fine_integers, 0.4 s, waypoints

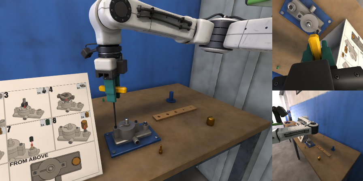R 746 313 192, 0 -1 -100, -83 55 0, 20. Base. Camera 356 364 364, 88 -29 -37, -31 -95 -2
74589,31307,19198,14875,-27628,64,1978,0,0,0

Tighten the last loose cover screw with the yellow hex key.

74627,31358,18899,14855,-27640,62,7,10,6,0
